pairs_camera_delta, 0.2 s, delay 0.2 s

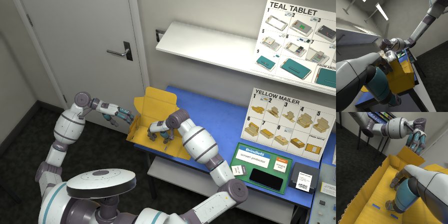R -48 152 1992, 6 61 79, -92 -28 28, 45, tips 21 25 153, 30 91 154, 6 91 155. L -248 58 1985, 55 60 59, -81 18 56, 85, tips 21 -5 153, 30 -110 154, 5 -111 154. Base. Camera 2487, -6 -61 -79

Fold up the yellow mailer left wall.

R: position x=+2 y=+4 z=+6 rotation rx=+0.2 ry=-0.5 rz=+0.4 grip=+7 thumb thumb_x=-1 thumb_y=-7 thumb_z=+1 index index_x=+0 index_y=+0 index_z=+0 middle middle_x=+0 middle_y=+0 middle_z=+0 | L: position x=+23 y=+6 z=-5 rotation rx=+0.9 ry=-3.5 rz=+2.2 grip=+1 index index_x=+0 index_y=-1 index_z=+0 middle middle_x=+0 middle_y=+0 middle_z=+0 | base forward=+0 left=+0 turn_left=+0.0
